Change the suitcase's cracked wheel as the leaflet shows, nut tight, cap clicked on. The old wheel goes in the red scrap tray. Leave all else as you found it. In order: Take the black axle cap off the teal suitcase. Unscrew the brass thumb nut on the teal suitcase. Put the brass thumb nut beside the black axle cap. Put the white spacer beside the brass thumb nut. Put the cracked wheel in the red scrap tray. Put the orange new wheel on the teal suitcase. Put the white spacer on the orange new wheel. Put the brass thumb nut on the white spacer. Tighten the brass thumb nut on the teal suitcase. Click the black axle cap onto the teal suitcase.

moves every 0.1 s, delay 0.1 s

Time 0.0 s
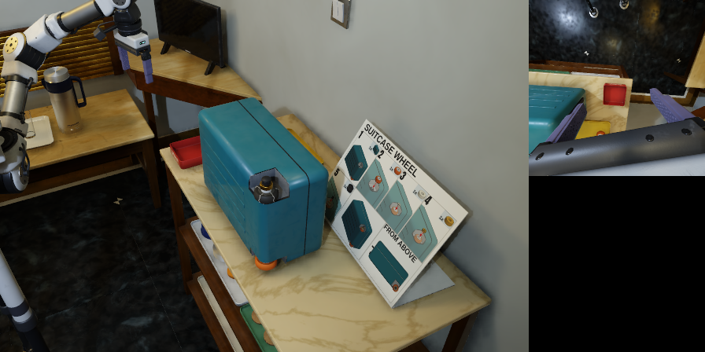C538 R408670580500600500429500570110e328654583

hold
R500498500
R500494500e500494500
R500489500e500488500
R500483500e499482501
R500478500e500478500
R500473500e501475499
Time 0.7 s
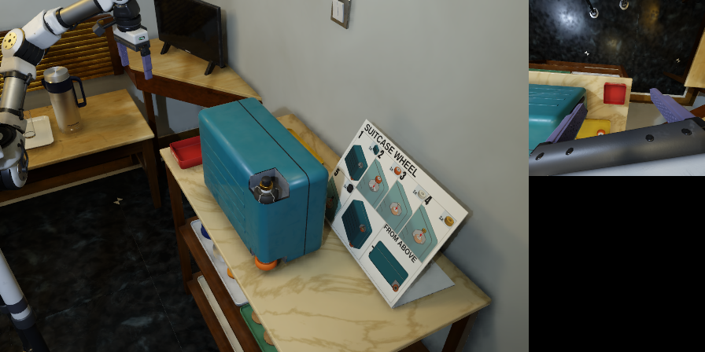C538 R408664580500600500429500570110e328647583

R500472500e502475498
R500475500e501477499
R500477500e501478500
R500478500e500478500
R500479500e500478500
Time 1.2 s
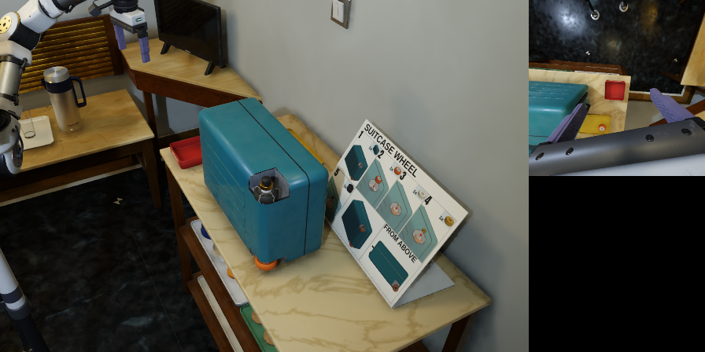C538 R408651580500600500429500570110e329636583

R500478500e500478500
R500479500e500478501
R500476500e500477500
R500478500e500477500
R500478500e500477500
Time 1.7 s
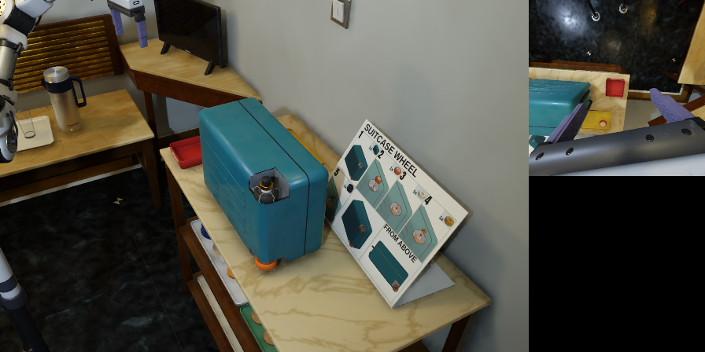C538 R408640580500600500429500570110e329624583

R500477500e500477500
R500477500e500477500
R500477500e500477500
R500478500e500477500
R500477500e500477500
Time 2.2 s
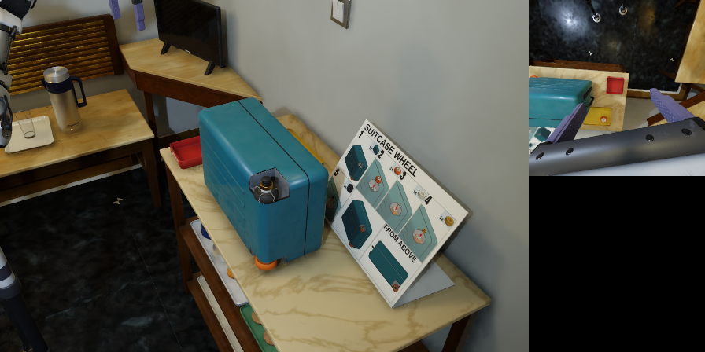C538 R408629580500600500429500570110e329613583

R500478500e500478500
R500481500e499480501
R500487500e498483502
R500493500e498490502
hold
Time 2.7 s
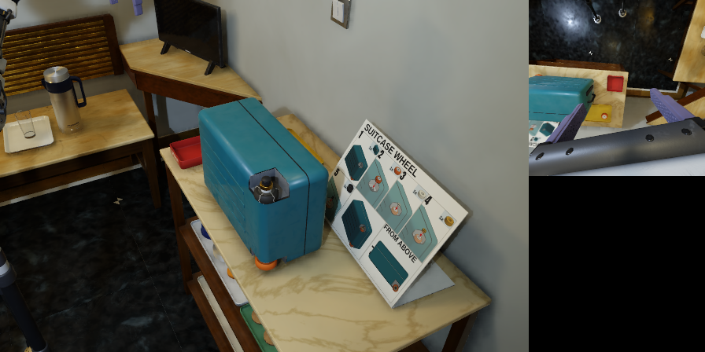C538 R408620580500600500429500570110e328604583

hold
hold
hold
B501500499
B507497494
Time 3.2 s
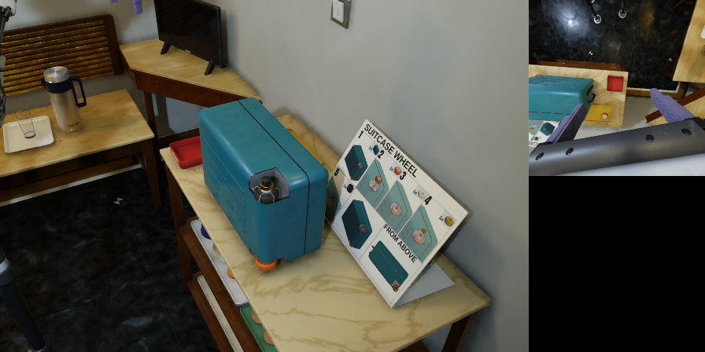C538 R408620580500600500429500570110e328604583

B519491484
B533484473
B544479463
B553474456
B558471451
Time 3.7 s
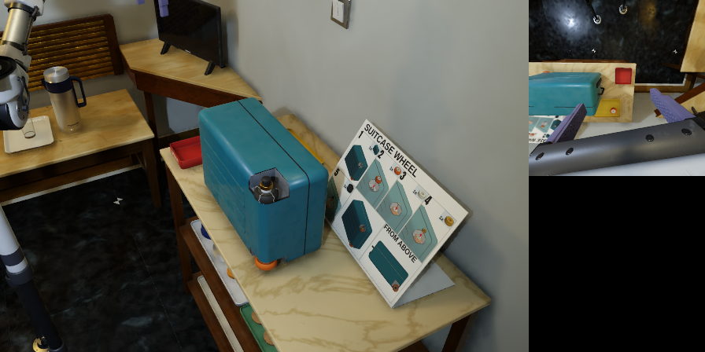C538 R435620573500600500436500577110e357604584

B560470449
B559471449
B555473453
B548477459
B538482468
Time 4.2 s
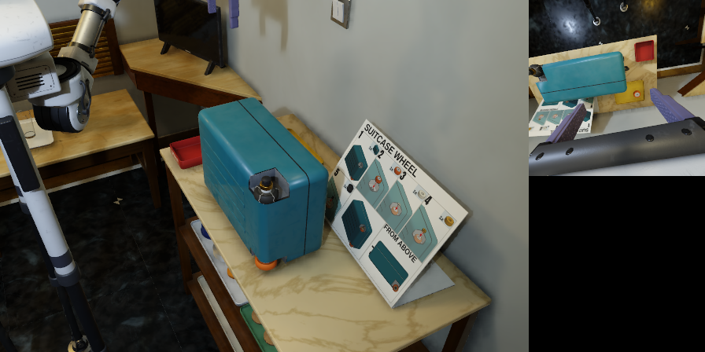C538 R482620556500600500450500586110e405604580

B526488478
B513494489
hold
hold
hold
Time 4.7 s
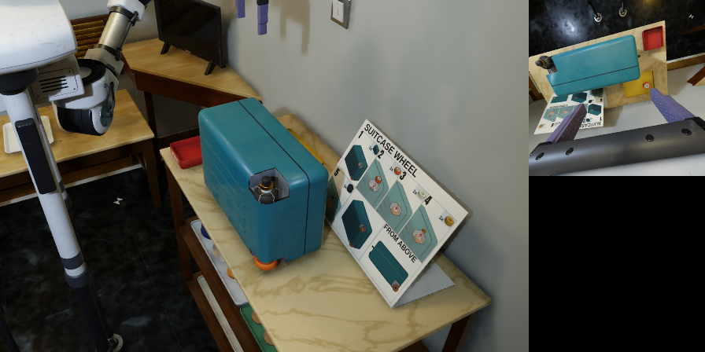C538 R491619550500600500453500588110e417604578

hold
hold
hold
hold
R500501497500499500460
R501503493500498500460
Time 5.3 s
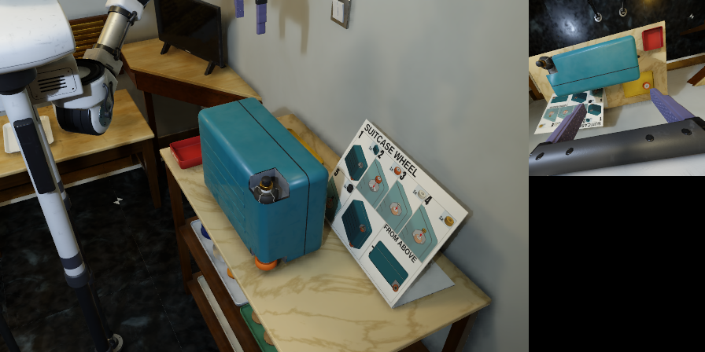C538 R492619550500600500453500588110e417604578

R502506487500497500460
R503509481500495500460
R504512475500493500460e508501498
R504515470500491500469e510502497
R505519465500490500500e514504497
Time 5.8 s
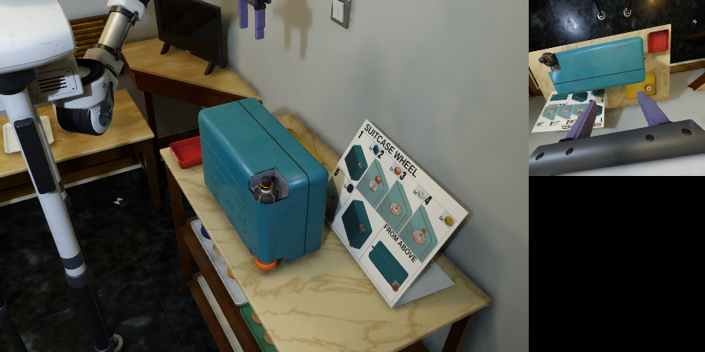C538 R493624541500600500446500584054e420604576

R505521461500488500500e521510498
R505522458500488500500e524510497
R505522457499488500500e528513496
R505521457499488500500e528511492
R506521458499487500500e531515491
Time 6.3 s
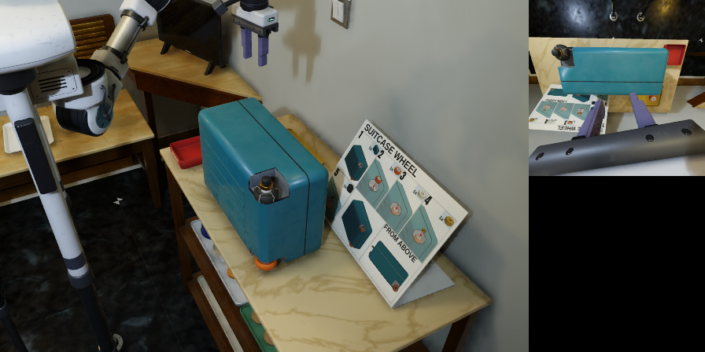C538 R496634521500600500430500572044e432609574

R507521459500487500500e529509487
R507522458500488500500e526505485
R505522457500488500500e528509484
R503521457500488500500e528509483
R504521457500488500500e526506481
